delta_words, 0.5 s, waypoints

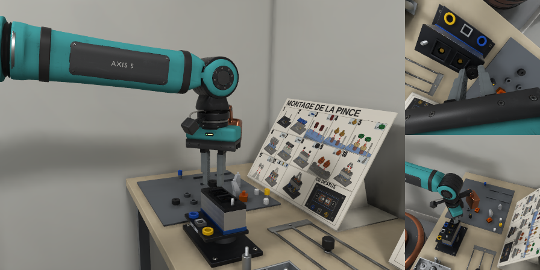R 23 240 699, 0 100 0, -93 0 38, 22. Camera 364, 0 19 98, 100 1 0

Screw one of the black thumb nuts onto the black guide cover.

R down 1 near 1 cw 69 close 21
